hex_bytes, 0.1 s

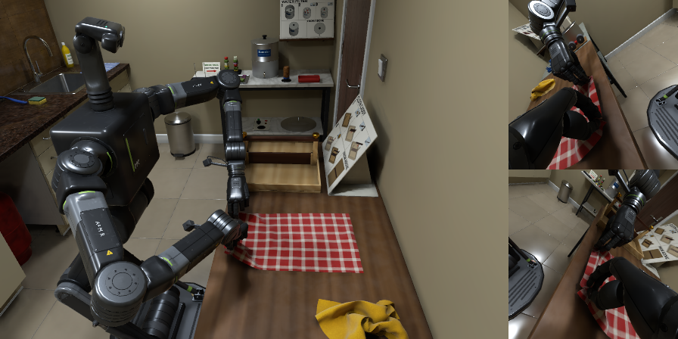R -106 792 798, 1 100 6, 16 -6 98, 0, tips 16 44 122, 23 59 124, 6 56 124, -10 43 55, -22 42 50. L -104 790 952, 0 100 -7, -4 7 100, 0, tips 16 -42 123, 24 -55 125, 7 -54 124, -10 -43 56, -22 -42 50. Base. Camera 833, -2 54 84, 100 4 0

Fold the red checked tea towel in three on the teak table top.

7C980B7BF7FA82A821FFF8008008008008008008008008008008008008008008007C77F47B07F182A7FEFFF800800800800800800800800800800800800800800800800800800
